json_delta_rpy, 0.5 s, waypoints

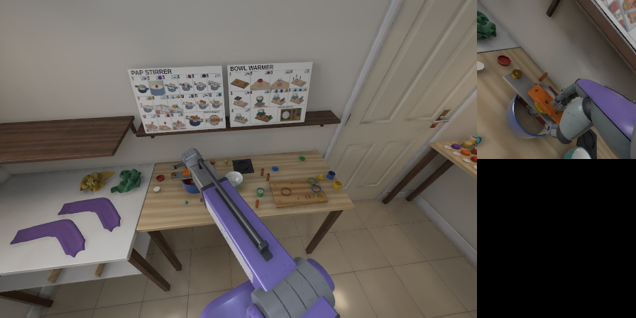R 743 61 166, 0 -5 -100, 99 -16 1, 30, tips 15 25 122, 24 70 122, 7 70 123, -8 31 78, -19 32 71. Base. Camera 31 136 892, 66 -31 -69, -43 -90 0

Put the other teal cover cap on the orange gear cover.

{"arm": {"position": {"x": -66.1, "y": 92.1, "z": -91.0}, "rotation": {"roll": 0.2, "pitch": 0.2, "yaw": 0.1}, "thumb": {"thumb_x": 0.1, "thumb_y": -0.1, "thumb_z": 0.0}, "index": {"index_x": 0.0, "index_y": 0.1, "index_z": 0.0}, "middle": {"middle_x": 0.0, "middle_y": 0.1, "middle_z": 0.0}, "ring": {"ring_x": 0.0, "ring_y": -0.7, "ring_z": -1.0}, "little": {"little_x": 0.5, "little_y": -0.5, "little_z": -0.2}}}
